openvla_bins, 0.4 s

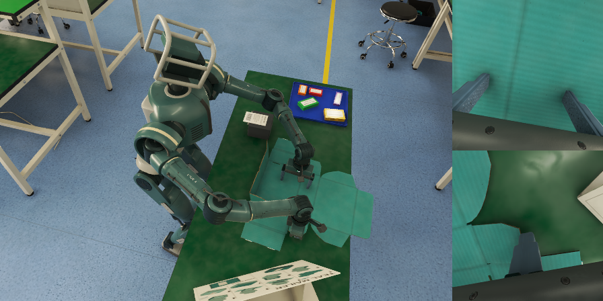R 280 331 1287, 8 67 74, -36 71 -60, 0. L 311 141 1478, -3 65 76, -93 -29 22, 109. Base. Camera 1215, 3 -65 -76

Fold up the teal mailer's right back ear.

135 96 121 160 137 121 0 128 128 128 128 128 128 255 128 128 128
